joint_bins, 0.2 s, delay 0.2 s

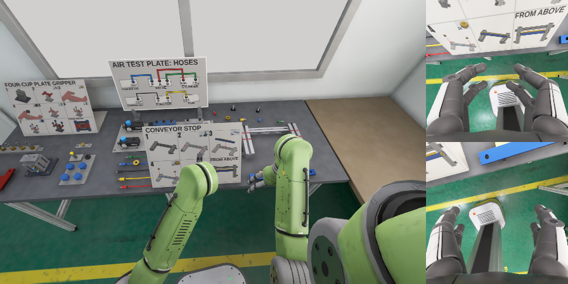R joints 19 -39 65 92 110 160 -160, 358 -287 167, 2 1 -100, -32 -95 -2, 126, tips 18 -74 147, 18 74 147, -18 74 147, -18 -74 147. L joints -44 -28 59 90 116 130 -114, 414 -24 199, 40 0 -92, -23 -97 -10, 46, tips 18 36 147, 18 -26 147, -18 -26 147, -18 26 147. Torso joints 807. Base. Camera 106 -16 828, 61 -13 -78, -20 -98 0

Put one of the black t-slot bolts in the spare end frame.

128 128 128 128 128 128 128 255 128 128 128 128 128 128 128 128 128 128 128 128 120 132 119 134 129 111 149 47 128 126 126 128 137 126 128 137 126 128 119 126 128 128 128 128
